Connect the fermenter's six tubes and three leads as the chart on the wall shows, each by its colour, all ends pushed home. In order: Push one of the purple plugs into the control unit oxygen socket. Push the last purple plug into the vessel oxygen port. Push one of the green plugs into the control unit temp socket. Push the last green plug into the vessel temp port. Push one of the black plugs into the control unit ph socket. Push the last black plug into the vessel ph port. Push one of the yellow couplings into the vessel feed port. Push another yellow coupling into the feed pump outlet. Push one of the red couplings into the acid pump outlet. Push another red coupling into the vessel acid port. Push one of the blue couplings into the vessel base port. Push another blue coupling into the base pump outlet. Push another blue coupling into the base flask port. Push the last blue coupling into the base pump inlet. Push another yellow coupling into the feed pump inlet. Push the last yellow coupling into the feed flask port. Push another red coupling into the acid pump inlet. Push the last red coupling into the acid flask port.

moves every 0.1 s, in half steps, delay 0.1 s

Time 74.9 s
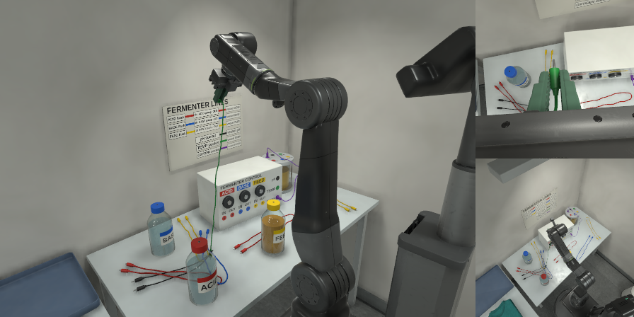C519 R485535518462576553581500558012e545522409

hold
hold
hold
hold
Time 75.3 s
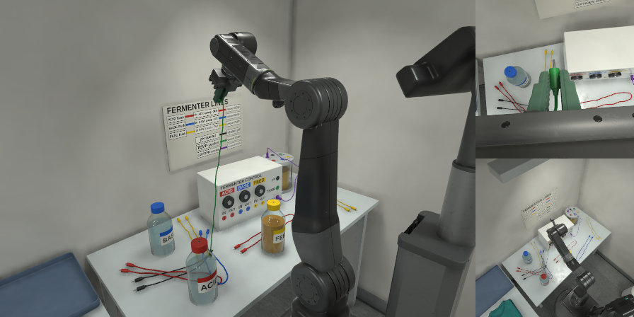C519 R485535518462576553581500558012e545522409

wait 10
R501494498
R502490501
R502484501
R504476501
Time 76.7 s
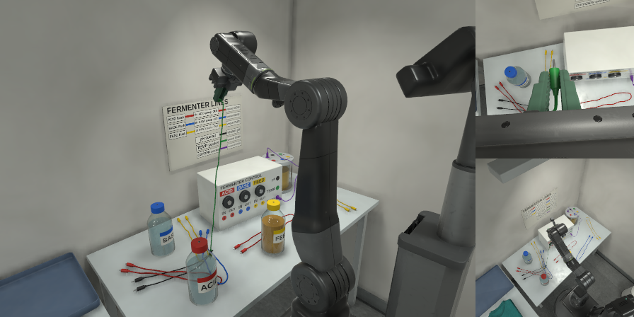C519 R485534518462576553581500558012e545522410

R504468501
R503466503502500501500
R502466504
R503466503503500500500
